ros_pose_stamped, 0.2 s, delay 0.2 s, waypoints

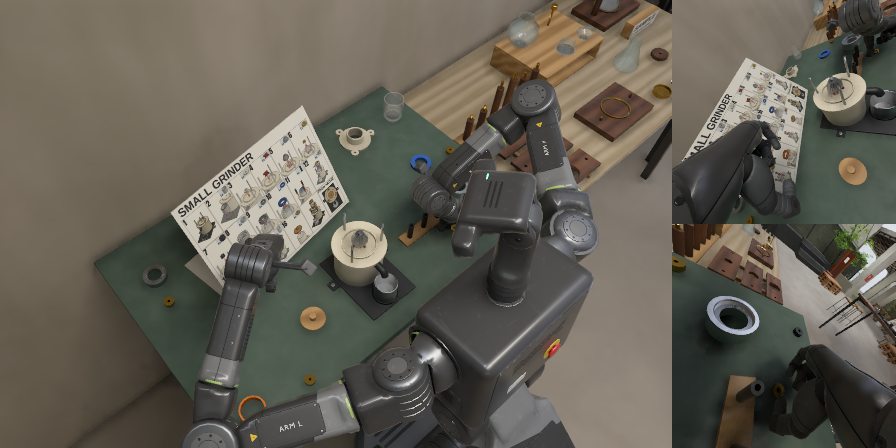R 308 -268 810, 0 0 -100, -44 -90 0, 20, tips 16 22 106, 17 71 107, 6 43 74, -10 40 66, -21 39 59. L 409 222 1003, 0 0 -100, -70 71 0, 30, tips 16 -16 107, 16 -78 108, 6 -44 74, -10 -40 66, -21 -39 60. Base. Camera -160 529 2078, 44 -37 -82, -65 -76 -1
right_pose: {position: {x: 0.3076, y: -0.2679, z: 0.8104}, orientation: {x: 0.974, y: -0.227, z: 0.000, w: 0.002}}
right_gripper: {position: 0.0198}
right_thumb: {thumb_x: 0.0164, thumb_y: 0.0224, thumb_z: 0.1060}
right_index: {index_x: 0.0170, index_y: 0.0711, index_z: 0.1075}
right_middle: {middle_x: 0.0063, middle_y: 0.0433, middle_z: 0.0744}
right_ring: {ring_x: -0.0098, ring_y: 0.0402, ring_z: 0.0659}
right_little: {little_x: -0.0211, little_y: 0.0392, little_z: 0.0592}
left_pose: {position: {x: 0.4092, y: 0.2223, z: 1.0025}, orientation: {x: -0.381, y: 0.925, z: 0.000, w: 0.000}}
left_gripper: {position: 0.0298}
left_thumb: {thumb_x: 0.0159, thumb_y: -0.0161, thumb_z: 0.1070}
left_index: {index_x: 0.0158, index_y: -0.0782, index_z: 0.1076}
left_middle: {middle_x: 0.0062, middle_y: -0.0436, middle_z: 0.0738}
left_ring: {ring_x: -0.0098, ring_y: -0.0400, ring_z: 0.0660}
left_little: {little_x: -0.0210, little_y: -0.0387, little_z: 0.0600}
base: {forward: 0.0000, left: 0.0000, turn_left: 0.000}

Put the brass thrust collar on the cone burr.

right_pose: {position: {x: 0.3071, y: -0.2685, z: 0.7985}, orientation: {x: 0.976, y: -0.218, z: 0.001, w: 0.002}}
right_gripper: {position: 0.0207}
right_thumb: {thumb_x: 0.0163, thumb_y: 0.0225, thumb_z: 0.1059}
right_index: {index_x: 0.0170, index_y: 0.0710, index_z: 0.1075}
right_middle: {middle_x: 0.0064, middle_y: 0.0434, middle_z: 0.0737}
right_ring: {ring_x: -0.0099, ring_y: 0.0407, ring_z: 0.0658}
right_little: {little_x: -0.0216, little_y: 0.0393, little_z: 0.0590}
left_pose: {position: {x: 0.4093, y: 0.2223, z: 1.0025}, orientation: {x: -0.385, y: 0.923, z: 0.001, w: 0.001}}
left_gripper: {position: 0.0304}
left_thumb: {thumb_x: 0.0163, thumb_y: -0.0156, thumb_z: 0.1070}
left_index: {index_x: 0.0157, index_y: -0.0782, index_z: 0.1075}
left_middle: {middle_x: 0.0062, middle_y: -0.0436, middle_z: 0.0737}
left_ring: {ring_x: -0.0099, ring_y: -0.0400, ring_z: 0.0659}
left_little: {little_x: -0.0218, little_y: -0.0397, little_z: 0.0590}
base: {forward: -0.0002, left: -0.0001, turn_left: 0.000}
